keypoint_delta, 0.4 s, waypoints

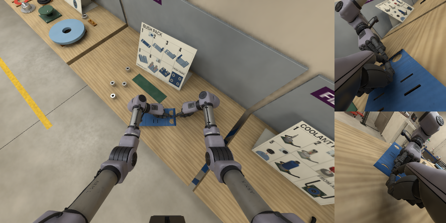R 119 826 296, -14 99 -1, -99 -14 -3, 0, tips 33 78 95, 27 113 121, 5 40 64, -11 37 58, -27 36 54. L -35 840 293, 27 96 1, -96 27 -2, 0, tips 33 -78 95, 27 -111 121, 5 -40 64, -11 -37 58, -27 -36 54. Base. Head 0 69. Camera 831, 0 93 36, 100 0 0

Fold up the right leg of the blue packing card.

R500509498501499500501500500t500500500i500499500m500500500r500500500l500499500 L503506498492501499492502500t500500499i499514503m500500500r500500501l500500500 B500500500 E500500
